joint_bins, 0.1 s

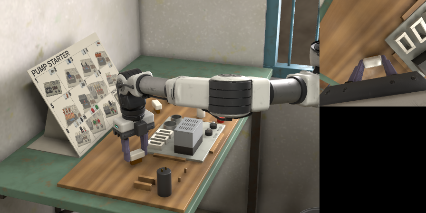R joints -70 101 101 97 79 78 -1, 727 208 43, 0 -1 -100, -39 -92 1, 49. Torso joints 588. Camera -35 1311 791, 48 -78 -41, -86 -51 -3

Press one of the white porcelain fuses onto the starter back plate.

128 130 125 129 126 130 136 94 128
